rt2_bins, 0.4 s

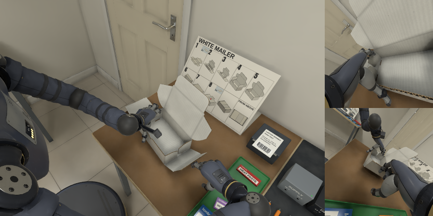R 518 -305 883, 1 40 -92, 3 91 40, 37, tips 15 12 125, 15 84 126, 6 44 75, -10 40 66, -21 39 60. L 505 -6 846, 16 10 -98, -83 -53 -19, 96, tips 15 30 111, 21 -124 111, 3 -133 107, -13 -126 109, -28 -117 92. Base. Camera 244 -478 1569, 37 55 -75, 83 -55 1

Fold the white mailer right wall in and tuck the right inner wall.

0 129 174 146 128 128 128 216 129 140 126 130 113 126 128 128 126 128 129 126 128 128 126 128 128 128 128 128 128 0 128 128 128 128 128 128 128 128 128 128 128 128 128 128 128 128 128 128
